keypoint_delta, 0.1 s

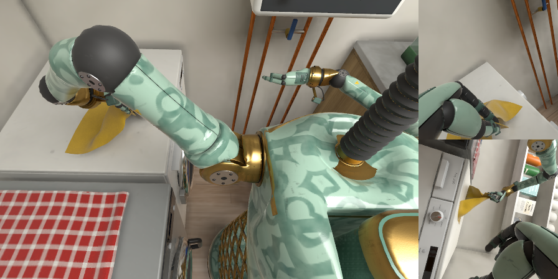R 215 490 581, -63 42 65, -77 -38 -51, 28, tips 13 11 104, 13 68 106, 5 37 62. L -208 447 399, 27 96 3, 0 3 -100, 0, tips 10 -34 105, 14 -42 105, 5 -38 53. Camera 1439, 2 83 56, 100 -2 0

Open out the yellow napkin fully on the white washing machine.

R500500499504501503497498499t500500500i500501500m500500500 L527515502496500493495501493t504482493i503514494m500500500
